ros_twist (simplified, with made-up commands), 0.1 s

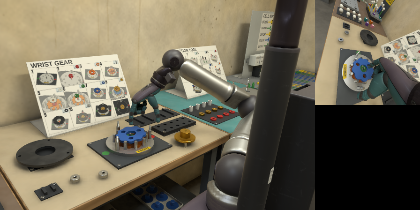R 434 13 952, -8 -6 -100, 58 81 -9, 56, tips 15 -2 125, 15 95 126, 6 43 74, -10 41 66, -22 39 60. Base. Camera -242 604 1338, 68 -65 -34, -68 -73 5

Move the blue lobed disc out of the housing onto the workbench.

twist: {linear: {x: 0.081, y: 0.140, z: -0.019}, angular: {x: -0.14, y: -0.09, z: 0.67}}
gripper: {position: 0.057}
thumb: {thumb_x: 0.000, thumb_y: 0.000, thumb_z: 0.000}
index: {index_x: 0.000, index_y: 0.000, index_z: 0.000}
middle: {middle_x: 0.000, middle_y: 0.000, middle_z: 0.000}
ring: {ring_x: 0.000, ring_y: 0.000, ring_z: 0.000}
little: {little_x: 0.000, little_y: 0.000, little_z: 0.000}
cmd_vel: {linear: {x: 0.000, y: 0.000}, angular: {z: 0.00}}
